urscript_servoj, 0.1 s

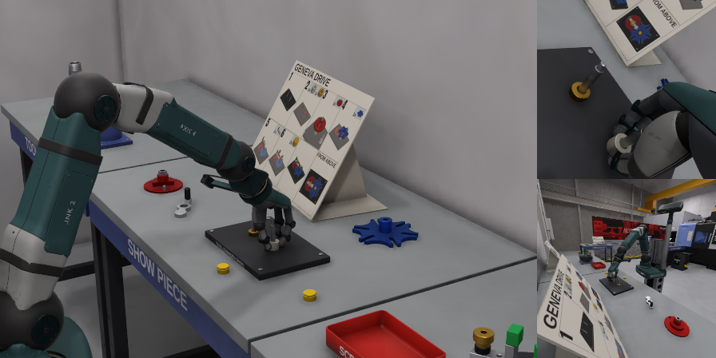R joints -31 19 106 18 0, 541 312 29, 1 0 -100, 85 52 1, 16, tips 14 31 123, 24 62 125, 6 62 125. Torso joints 477. Base. Camera 101 -1274 762, 25 91 -34, 96 -27 -1
servoj([-0.5479, 0.3321, 1.8492, 0.3064, -0.0030])
rq_move(213)
set_thumb([0.014, 0.031, 0.123])
set_index([0.024, 0.062, 0.125])
set_middle([0.006, 0.062, 0.125])
set_torso([0.477])
set_base([0.000, 0.000, 0.0000])

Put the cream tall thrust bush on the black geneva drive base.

servoj([-0.5457, 0.3313, 1.8468, 0.3108, -0.0043])
rq_move(208)
set_thumb([0.014, 0.029, 0.123])
set_index([0.024, 0.064, 0.125])
set_middle([0.006, 0.064, 0.125])
set_base([0.000, 0.000, -0.0002])
